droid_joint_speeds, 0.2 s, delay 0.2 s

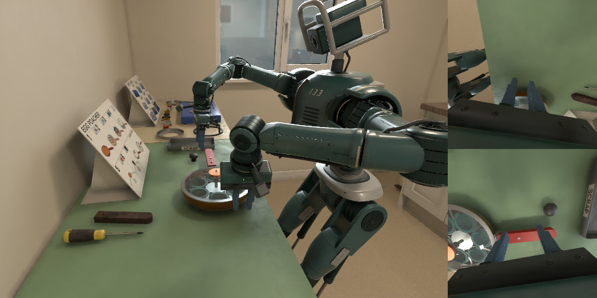R joints 109 40 -111 102 -81 75 -127, 476 -166 121, 8 3 -100, 10 -99 -2, 58. L joints 116 74 -114 111 -70 80 -61, 399 309 134, -2 -26 -97, 100 -9 0, 22. Torso joints 380. Base. Camera 522 859 514, -13 -91 -38, -99 14 0

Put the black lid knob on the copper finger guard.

[-0.24, 0.16, -0.09, -0.34, -0.05, -0.04, -0.34, 0.47, 0.00, 0.01, 0.00, 0.00, 0.00, 0.00, 0.00, 0.80, 0.000, 0.000, 0.000, 0.00]
